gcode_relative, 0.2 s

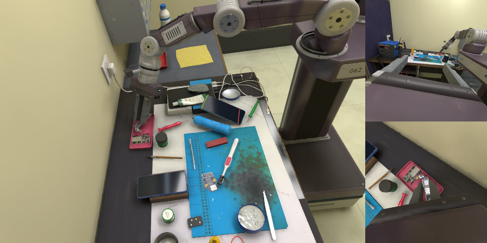R 106 -802 33, 41 -34 -85, -64 -77 0, 19. L 410 102 233, -3 -100 -7, -99 4 -11, 110. Camera 745 -611 699, -67 -4 -74, 6 99 -11

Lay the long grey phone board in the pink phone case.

T1 G91 G1 X2.5 Y0.1 Z-2.7 A0.5 B0.2 C0.0 S15.8
